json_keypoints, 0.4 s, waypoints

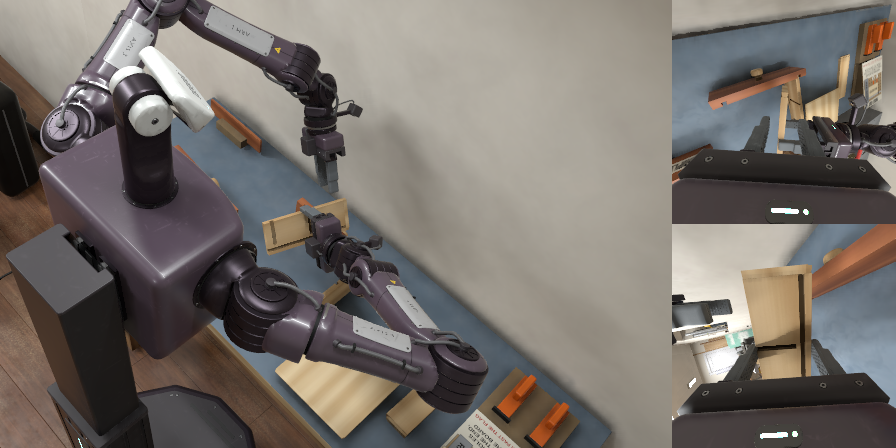R 426 -20 162, 29 82 -50, -17 -47 -87, 74. L 501 4 231, -18 -47 -86, -29 -81 50, 40. Base. Camera -322 -585 1367, 52 35 -78, 68 -72 13
{"right": {"points": [391.7, -117.6, 222.6, 434.6, 2.4, 203.3, 418.2, -42.1, 121.5]}, "left": {"points": [522.5, 60.7, 334.7, 492.4, -20.2, 246.2, 510.0, 28.8, 215.9]}, "base": [0.0, 0.0, 0.000]}

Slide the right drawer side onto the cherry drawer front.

{"right": {"points": [391.8, -118.1, 222.7, 433.9, -0.4, 199.1, 419.3, -40.2, 126.0]}, "left": {"points": [511.5, 35.1, 285.0, 481.9, -46.2, 196.6, 499.4, 2.8, 166.2]}, "base": [0.1, 0.0, 0.000]}
